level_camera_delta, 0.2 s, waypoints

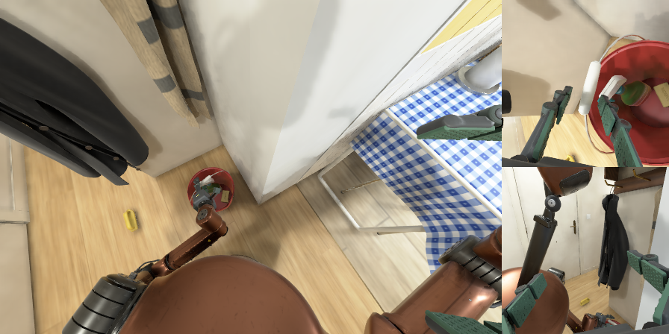R 141 135 7, -99 7 10, 8 -24 97, 138. L -261 846 229, -36 62 69, 46 77 -45, 52. Head 15 69. Camera 1238, 0 93 36, 100 0 0

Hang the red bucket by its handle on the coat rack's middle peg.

R501500500500500500500 L499503504500499500500
